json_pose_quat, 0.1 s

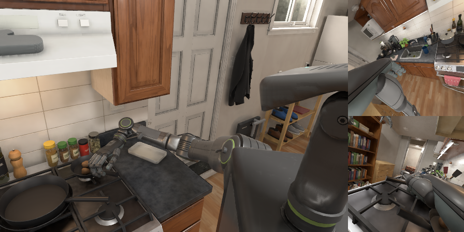R 561 -497 1012, -11 52 -85, 49 77 41, 0, tips 76 114 94, 27 96 125, 5 100 132, -15 94 126, -38 82 109. L 443 405 1521, 0 0 -100, -100 0 0, 114, tips 18 13 147, 25 -124 148, 5 -124 149, -15 -125 145, -33 -123 122. Camera 224 252 1700, 9 -89 -44, -99 -13 6
{"right": {"position": [0.561, -0.497, 1.012], "rotation": [0.118, -0.229, -0.933, -0.250], "gripper": 0.000, "thumb": [0.076, 0.114, 0.094], "index": [0.027, 0.096, 0.125], "middle": [0.005, 0.100, 0.132], "ring": [-0.015, 0.094, 0.126], "little": [-0.038, 0.082, 0.109]}, "left": {"position": [0.443, 0.405, 1.521], "rotation": [0.000, 0.707, -0.707, -0.001], "gripper": 0.114, "thumb": [0.018, 0.013, 0.147], "index": [0.025, -0.124, 0.148], "middle": [0.005, -0.124, 0.149], "ring": [-0.015, -0.125, 0.145], "little": [-0.033, -0.123, 0.122]}}

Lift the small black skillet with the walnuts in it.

{"right": {"position": [0.562, -0.493, 1.012], "rotation": [0.130, -0.220, -0.934, -0.249], "middle": [0.006, 0.101, 0.133], "ring": [-0.015, 0.093, 0.126], "little": [-0.038, 0.081, 0.109]}, "left": {"position": [0.442, 0.405, 1.521], "rotation": [0.001, 0.707, -0.707, 0.000]}}
